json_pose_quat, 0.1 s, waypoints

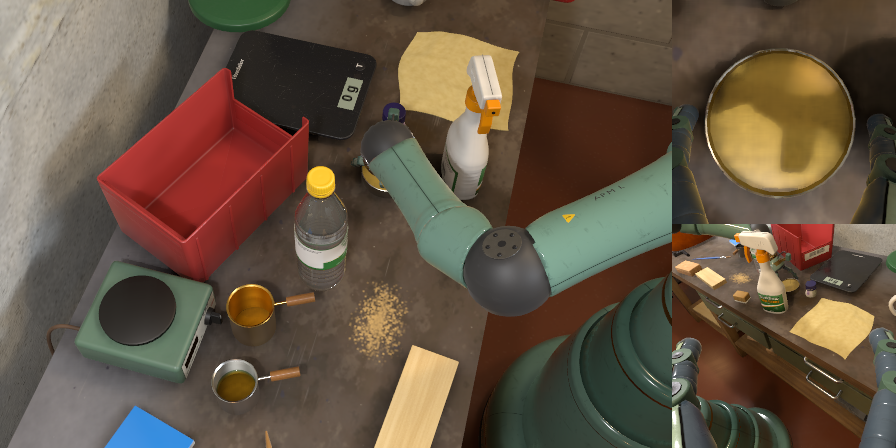R 355 -92 298, 2 94 -34, 99 -5 -9, 83, tips 0 -50 96, 0 49 97. L 363 366 19, 36 -30 -88, -64 -77 0, 83, tips 0 50 96, 0 -49 97. Camera -176 768 949, 45 -27 -85, -49 -87 1
{"right": {"position": [0.355, -0.092, 0.298], "rotation": [0.423, -0.611, -0.543, -0.391], "gripper": 0.083, "thumb": [0.000, -0.050, 0.096], "index": [0.000, 0.049, 0.097]}, "left": {"position": [0.363, 0.366, 0.019], "rotation": [0.081, 0.913, -0.329, 0.229], "gripper": 0.083, "thumb": [0.000, 0.050, 0.096], "index": [0.000, -0.049, 0.097]}}

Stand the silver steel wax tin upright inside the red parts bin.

{"right": {"position": [0.355, -0.092, 0.299], "rotation": [0.423, -0.611, -0.543, -0.392]}, "left": {"position": [0.362, 0.366, 0.013], "rotation": [0.078, 0.912, -0.333, 0.226], "index": [0.000, -0.050, 0.097]}}
